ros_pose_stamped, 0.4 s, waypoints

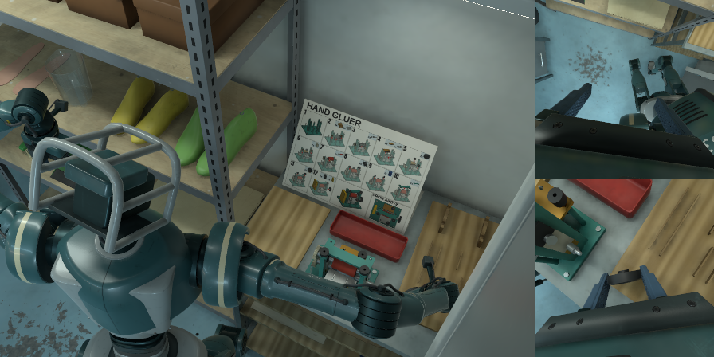R 197 -663 69, 43 21 -88, 45 -89 1, 52. L 229 221 432, 0 0 -100, -34 -94 0, 110. Base. Camera -504 -402 1421, 61 11 -79, 14 -99 -2
right_pose: {position: {x: 0.1971, y: -0.6626, z: 0.0690}, orientation: {x: -0.944, y: -0.223, z: -0.238, w: 0.054}}
right_gripper: {position: 0.0524}
left_pose: {position: {x: 0.2291, y: 0.2214, z: 0.4319}, orientation: {x: -0.985, y: 0.173, z: 0.001, w: 0.000}}
left_gripper: {position: 0.1100}
base: {forward: 0.0000, left: 0.0000, turn_left: 0.000}

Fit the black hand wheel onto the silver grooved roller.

right_pose: {position: {x: 0.2026, y: -0.6269, z: 0.0626}, orientation: {x: -0.872, y: -0.421, z: -0.223, w: 0.106}}
right_gripper: {position: 0.0424}
base: {forward: 0.0000, left: -0.0001, turn_left: 0.000}
